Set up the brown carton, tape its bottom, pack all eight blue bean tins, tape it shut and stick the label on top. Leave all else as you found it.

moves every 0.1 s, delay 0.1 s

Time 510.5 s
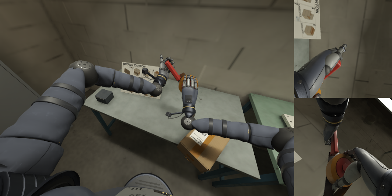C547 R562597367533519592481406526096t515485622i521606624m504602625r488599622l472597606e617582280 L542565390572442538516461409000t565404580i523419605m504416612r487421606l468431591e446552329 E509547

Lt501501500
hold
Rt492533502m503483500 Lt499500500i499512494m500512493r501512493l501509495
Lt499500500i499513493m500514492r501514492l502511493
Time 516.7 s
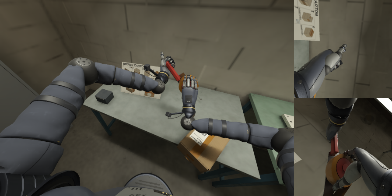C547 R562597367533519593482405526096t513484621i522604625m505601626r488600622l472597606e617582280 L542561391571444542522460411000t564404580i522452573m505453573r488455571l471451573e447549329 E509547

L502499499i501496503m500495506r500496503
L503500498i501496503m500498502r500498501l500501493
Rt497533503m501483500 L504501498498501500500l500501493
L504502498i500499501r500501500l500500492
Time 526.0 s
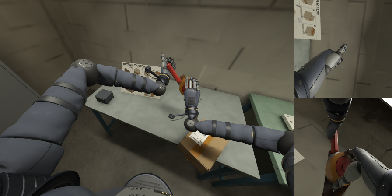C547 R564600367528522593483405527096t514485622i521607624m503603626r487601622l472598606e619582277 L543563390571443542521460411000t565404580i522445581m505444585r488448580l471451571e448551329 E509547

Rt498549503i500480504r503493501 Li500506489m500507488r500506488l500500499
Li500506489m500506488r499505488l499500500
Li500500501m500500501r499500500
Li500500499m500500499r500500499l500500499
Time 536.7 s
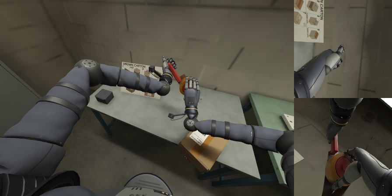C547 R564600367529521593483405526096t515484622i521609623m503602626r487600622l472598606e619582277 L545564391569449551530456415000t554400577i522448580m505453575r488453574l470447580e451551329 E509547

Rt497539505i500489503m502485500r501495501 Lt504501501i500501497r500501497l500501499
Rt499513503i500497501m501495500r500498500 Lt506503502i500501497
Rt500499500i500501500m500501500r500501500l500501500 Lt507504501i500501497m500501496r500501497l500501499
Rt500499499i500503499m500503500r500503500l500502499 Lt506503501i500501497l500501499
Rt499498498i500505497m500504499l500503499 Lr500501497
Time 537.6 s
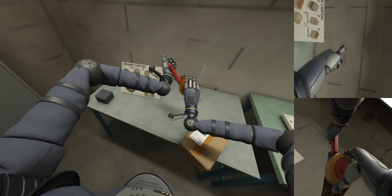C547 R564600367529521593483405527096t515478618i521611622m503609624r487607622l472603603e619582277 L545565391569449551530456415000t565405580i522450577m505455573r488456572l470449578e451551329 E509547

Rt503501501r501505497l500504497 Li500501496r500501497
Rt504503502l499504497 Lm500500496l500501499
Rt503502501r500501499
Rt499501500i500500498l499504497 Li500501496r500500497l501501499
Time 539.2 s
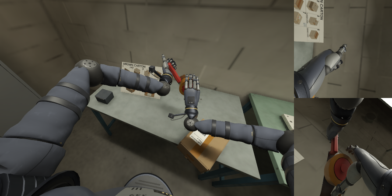C547 R564600367529521593483405527096t515470612i521624612m504624613r488625610l471618591e619582277 L545565391569448551530457415000t565405580i522451576m505456573r488456572l471451576e451551329 E509547

R499499497
R496497486
R493497473 Li500501496l500501498
R493505469e504504492
R496515472e501508493
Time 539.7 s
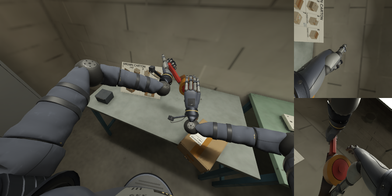C547 R563599361529521593483405527096t515470612i521624612m504624613r488625610l471618591e620583275 L545565391569448551530457415000t565405580i522452576m505456573r488456572l471451576e452551329 E509547

R499520479e500510493
R501519486e499509495 Lm500500496
R501511493
R500504497
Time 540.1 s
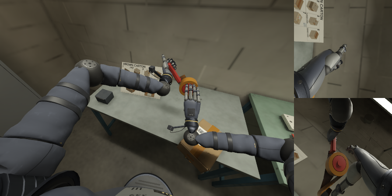C547 R562607352529521593483405527096t515470612i521624612m504624613r488625610l471618591e621586273 L545565391569448551530457415000t565405580i522452576m505456573r488457572l471452575e452551329 E509547

R499500499
Lm500500495r500500497
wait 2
R500500500
hold
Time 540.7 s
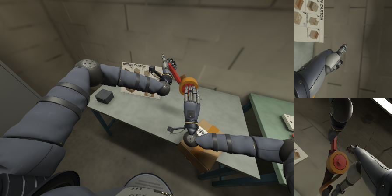C547 R562608351529521593483405527096t515470612i521624612m504624613r488625610l471618591e620587272 L545565391569448551530457415000t565405580i522452576m505456572r488457571l471452575e451551329 E509547

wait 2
Rt505503502i500501499
Rt533523508i502507496m500504500r500502500
Rt558554501i504512492m500513498r498507497l498502498
Rt560584482i505514490m500520494r497511495l494503497
Rt528597462i504510492m501523489r496516490l491504495
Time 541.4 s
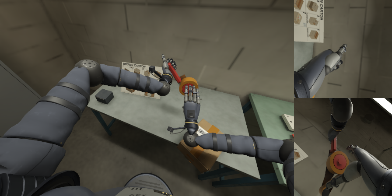C547 R562608352529521593483405527096t548491619i523631608m504630613r487628609l471618591e620587272 L545565391569448551530457415000t565405580i522452576m505456572r488457571l471452575e451551329 E509547

Rt486584460i502508492r497511493l491503496
Rt471551476
Rr499503497l497502497
Rt489507498
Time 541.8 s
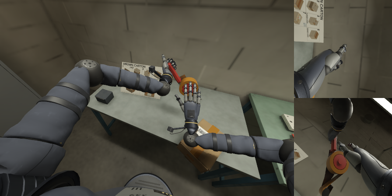C547 R562608352529521593483405527037t567596577i527643598m505653602r483643600l462620589e620587272 L545565391569448551530457415000t565405580i522452576m505456572r488457571l471452575e452551329 E509547

Rt495503500l499502497 E494500
Rt497501499 E476501
E449503
E418505
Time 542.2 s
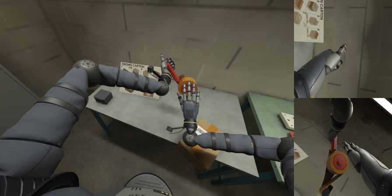C547 R558608353526521594482405526030t556604575i527643597m505653602r483645598l461620589e619587276 L540565392567448553533457416000t565405580i522452576m505456572r488457571l471452575e449551327 E507547

E389506
E365507
Rt500501500 E347508
E338509
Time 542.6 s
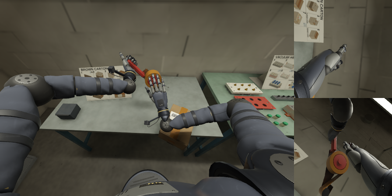C548 R505607366486521597473405517030t555604574i527643597m505653602r483645598l461620589e592586320 L472564394540448576564457437000t565405580i522452576m505456572r488457571l471452575e415550298 E483548

L500498499500500499500 E337509
E344508
Rt501499500 E359507
E382506
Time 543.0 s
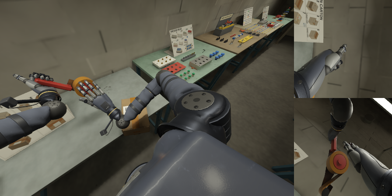C550 R419607337427521565468405495029t556604574i527643597m505653602r483645598l461620589e515586357 L376564337482448584590457493000t565405580i522452576m505456572r488457571l471452575e394550227 E444551

Rt500500501 E410505
L500499500 E443503
hold
hold
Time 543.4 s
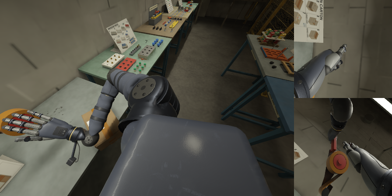C552 R383606291406521528473405482030t556604574i527643597m505653602r483645598l461620589e461585351 L344563274448448568585457532000t565405580i522452576m505456572r488457571l471452575e407549181 E418552

hold
hold
hold
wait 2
E510498
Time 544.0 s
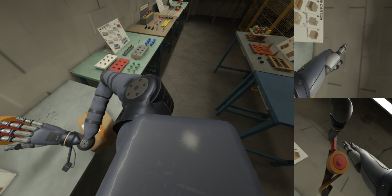C552 R381606286405521524474405481030t555604575i527643597m505653602r483645598l461620589e457585349 L342563267446448566583457535000t565405580i522452576m505456572r488457571l471452575e409549178 E416552

E531494
E561487
E593479
E622473
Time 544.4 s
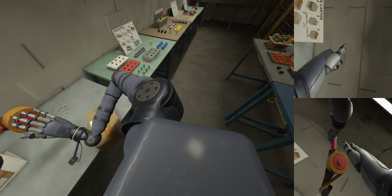C550 R390607304410521538472405485030t555604575i527643597m505653602r483645598l461620589e475586354 L349564291456448574588457522000t565405580i522452576m505456572r488457571l471452575e402550192 E425550

E643468
E655466
E657465
E649467
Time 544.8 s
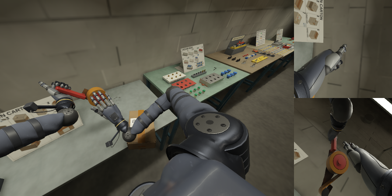C542 R451609354448521583468405504030t555604575i527643597m505653602r483645598l461620589e549588347 L410566367506448585585457468000t565405580i522452576m505456572r488457571l471452575e396552255 E460542

E632471
E606476
E574483
hold
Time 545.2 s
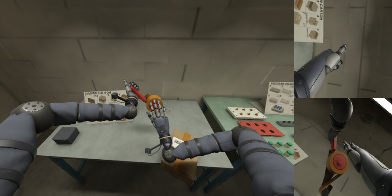C535 R523612362499521598475405520030t555604575i527643597m505653602r483645598l461620589e603590304 L494568394550448569555457428000t565405580i522452576m505456572r488457571l471452575e425554307 E491535

hold
hold
hold
hold
hold
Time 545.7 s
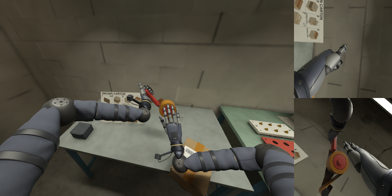C534 R535612359508521597477405523030t555604575i527643597m505653602r483645598l461620589e609591294 L510569394557448564548457423000t565405580i522452576m505456572r488457571l471452575e432555314 E497534

hold
B500500502
B502500509
B504500520
R498500501 L498499500 B506500532
R497500501 B508500544
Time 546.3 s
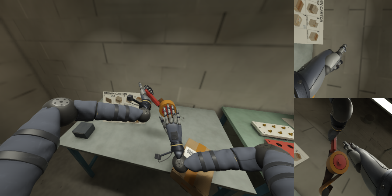C534 R535612359508521597477405522030t555604575i527643597m505653602r483645598l461620589e609591295 L510569394557448564548457423000t565405580i522452576m505456572r488457571l471452575e432555314 E497534

B510501554
L497499500 B512501562
R498499500 B513501568
B514501573
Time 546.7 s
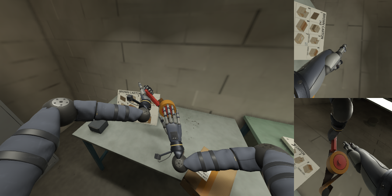C534 R535612359508521597477405523030t555604575i527643597m505653602r483645598l461620589e609591294 L510569394557448564548457423000t565405580i522452576m505456572r488457571l471452575e432555314 E497534

B514501577
B514501578
L498498499 B515501578
B515501575
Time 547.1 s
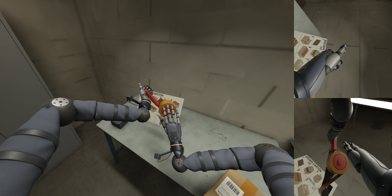C534 R535612359508521597477405523030t555604575i527643597m505653602r483645598l461620589e609591294 L510569394557448564548457423000t565405580i522452576m505456572r488457571l471452575e432555313 E497534

B513501571
L501499499 B512501564
B511501556
L502498498 B509501547
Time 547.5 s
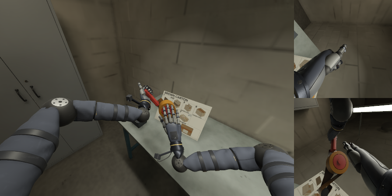C534 R535612359509521597477405523030t555604575i527643597m505653602r483645598l461620589e609591294 L510569394557448564548457423000t565405580i522452576m505456572r488457571l471452575e432555313 E497534

R501500498 B507501537
B505500526
R502499498 L502498498r500500497 B502500513
R503499498 L503498498e502496500 B498500507
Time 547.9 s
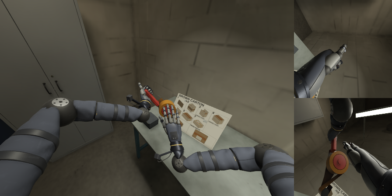C534 R535612359509521597477405523030t555604575i527643597m505653602r483645598l461620589e609591294 L510569394557448564548457423000t565405580i522452576m505456572r488457571l471452575e432555313 E497534

R502499498 B489500510
B477500522
L498497496 B466499534
B456498546
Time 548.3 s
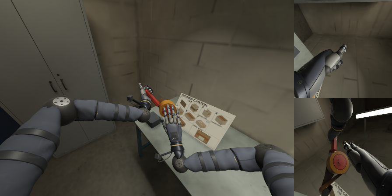C534 R535613359508522597477405523030t555604575i527643597m505653602r483645598l461620589e608591292 L510570394557449564548457423000t565405580i522452576m505456572r488457571l471452575e432554312 E497534

R496497496 L495496495 B447498553
B440497558
B436497563
B434496565
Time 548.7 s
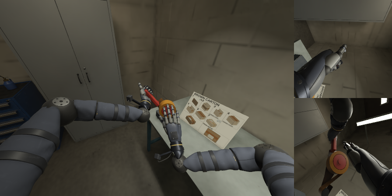C534 R535612359509521597477405523030t555604575i527643597m505653602r483645598l461620589e610591294 L510569394557448564548457423000t565405580i522452576m505456572r488457571l471452575e433554313 E497534

R500499498 B434496564
B437496561
B442497555
B449497548
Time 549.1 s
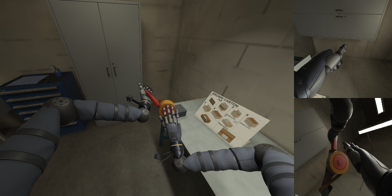C534 R535612360509521597477405522030t555604575i527643597m505653602r483645598l461620589e609591295 L510569394557448564548457423000t565405580i522452576m505456572r488457571l471452575e433554314 E497534

R503501501 B458498540
B469499530
L502500503i500501497m500500496 B480499518
R501501503 B491499507
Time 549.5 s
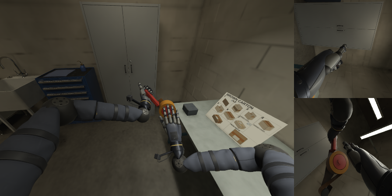C533 R535612360509521597477405522030t555604575i527643597m505653602r483645598l461620589e609591296 L510569394557448564548458423000t565405580i522452576m505456572r488457571l471452575e432554315 E497534

R502501503 L502501503 B494499495
B488500483
B478500471
R502497494 L503495493i500500498m500500498r500500498l500501498 B469501460
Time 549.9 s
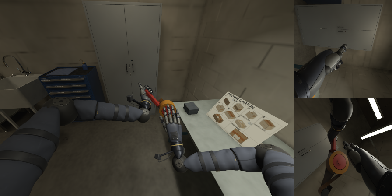C534 R535613359509522597477405523030t555604575i527643597m505653602r483645598l461620589e610591292 L510570394557449564548457424000t565405580i522453576m505456572r488457571l471452575e433554312 E497534

R502496492 L503494492i500500497 B461501449
L503495493m500500497 B453502440
R501499497 Ll500501498 B447503432
L500498499i501501496m500500495r500500496 B443504426
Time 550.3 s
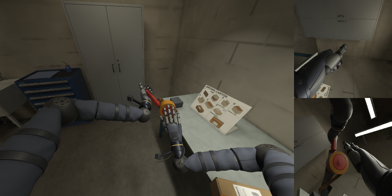C534 R536612359508521597477405523030t555604575i527643597m505653602r483645598l461620589e609591294 L511569394557449564548457423000t565405580i522452576m505457573r488457571l471452574e433554314 E497534

B439504423
B437505421
L499497497 B436505419
Lr500500496 B437505421
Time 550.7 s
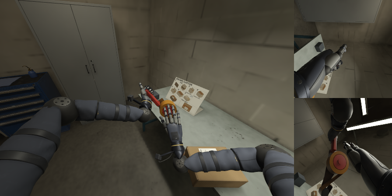C534 R536612359508521597477405523030t555604575i527643597m505653602r483645598l461620589e609591293 L511569394557449564548457423000t565405580i522453576m505457572r488458571l471453574e433554313 E497534

Lm500500495 B439504426
B443504430
B448504436
B455503444
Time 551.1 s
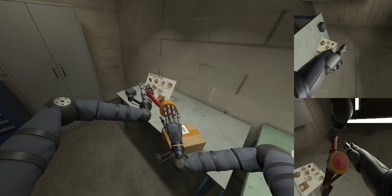C534 R536612359508521597477405522030t555604575i527643597m505653602r483645598l461620589e609591294 L511569394557448564548457423000t565405580i522453576m505457572r488458571l471453574e433554314 E497534

L498500501 B462502455
Li500501496 B470502465
R497501502 B479501474
R497501502 L497500502 B488501487
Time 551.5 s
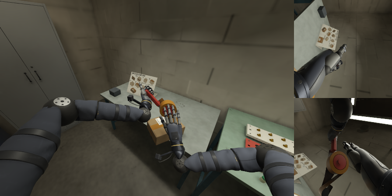C534 R536612359508521597477405522030t555604575i527643597m505653602r483645598l461620589e609591295 L511569394557448564548457423000t565405580i522453575m505458572r488458570l471453574e433555315 E497534

R497501503 Lr500500496
hold
hold
hold
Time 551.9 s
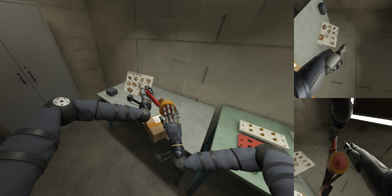C534 R535612359508521597477405523030t555604575i527643597m505653602r483645598l461620589e609591294 L510569394557448564548457423000t565405580i522454575m505458571r488458570l471453574e433554314 E497534

hold
hold
hold
L499499500m500499495
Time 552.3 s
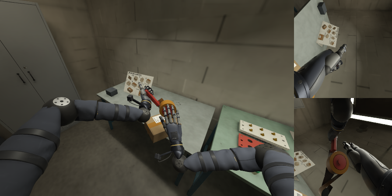C534 R535612359508521597477405522030t555604575i527643597m505653602r483645598l461620589e609591294 L510569394557448564548457423000t565405580i522454575m505458571r488458570l471453574e433554314 E497534

L499499500
R500499499
L499494498500499500500
L495484497501498500500
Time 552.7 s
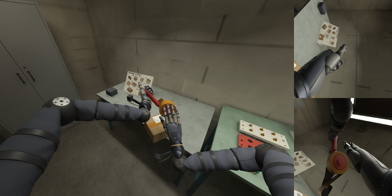C534 R535612359508521597477405523030t555604575i527643597m505653602r483645598l461620589e609591294 L510569394557448564548457423000t565405580i522454575m505458571r488458570l471453574e433554314 E497534

L490471497501496500500
L486456496501494499500
L483447495502493499500i500500496
L483445494502492500500
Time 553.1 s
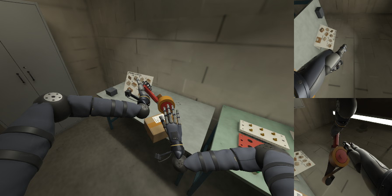C534 R535612359508521597477405523030t555604575i527643597m505653602r483645598l461620589e609591294 L506558393554448566553460425000t565405580i522454575m505458571r488458570l471453574e430548312 E497534

R501497500499499500500 L483446494502492500500e493469492
R503492502495498499500 L483447494502492499500
R507484504491496498500 L483446495502492499500
R509476505488494497500 L483446495502492500500
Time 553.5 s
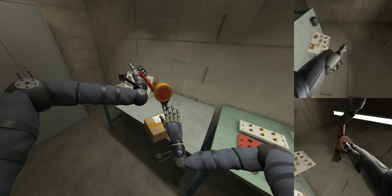C534 R536611360507524597476406525030t555604575i527643597m505653602r483645598l461620589e611589294 L499535391547446570562463431000t565405580i522454575m505458571r488458570l471453574e425535309 E497534

R511471506486493496500 L483446494503492500500
R512470507485493496500 L483447494503492499500
R512471507484493496500e523462483 L483446495503492499500
R511471508484492496500e521461482 L482446495502492499500
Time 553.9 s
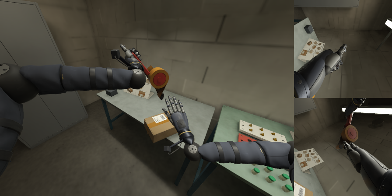C534 R540601363501543590468414541030t555604575i527643597m505653602r483645597l461620589e622576288 L491513389539444573570467437000t565405580i522454575m505458571r488458570l471453574e423525305 E497534

R511471508484492496500 L482446495502493499500
R511471507485493496500 L482446494503493499500
R511471507485493496500 L484451494503493500500e503479488
R512471508484493497500 L488462496502494500500
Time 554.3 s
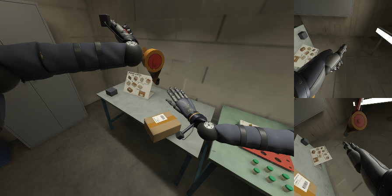C534 R545589366495563577458428556030t555604575i527643597m505653602r483645597l461620589e629560280 L483490387532442575577470444000t565405580i522454575m505458571r488458570l471453574e422515299 E497534

R511472508484493497500 L493476498501496499500m500499495
R510473508485493497500 L497489499r500500496
R509474508485493497500e496461496
R509475507486494497500e493459497
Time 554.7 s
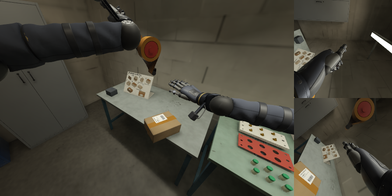C534 R549578369491579561448445565030t555604575i527643597m505653602r483645597l461620589e631548277 L479479386528441576581472448000t565405580i522454575m505458571r488459570l471453574e423510296 E497534

R509475507487495497500e492468500
R510475507487494496500e492482505
R510474508486493496500e491490510
R510474508485493497500
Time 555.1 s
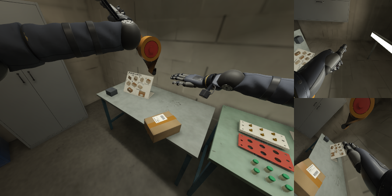C534 R554568372491590543440461570030t555604575i527643597m505653602r483645597l461620589e628534277 L479479386527440575581472448000t565405580i522454575m505458571r489459570l471453574e424510296 E497534

R509474508484493497500
R509473508484492496500
R508472508484492496500
R507475507487494496500
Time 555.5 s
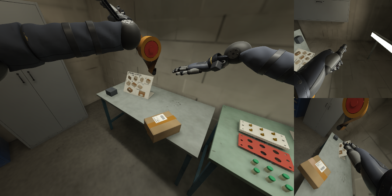C534 R558557375493598520431480569030t555604575i527643597m505653602r483645597l461620589e621529284 L479479386527441576581472448000t565405580i522454575m505458571r489459570l471453574e423510296 E497534

R506481506490495497500
R504489503494497498500
R502496500497499499500
hold
